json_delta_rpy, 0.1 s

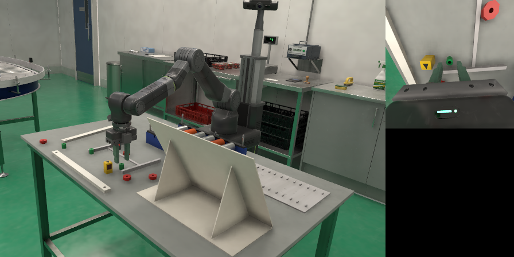R 764 62 46, 0 0 -100, -100 1 0, 35. Base. Camera 1420 1067 569, -69 -66 -31, -71 71 6

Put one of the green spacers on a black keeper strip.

{"arm": {"position": {"x": -0.3, "y": -0.3, "z": -8.7}, "rotation": {"roll": -0.2, "pitch": 0.2, "yaw": 0.0}}}
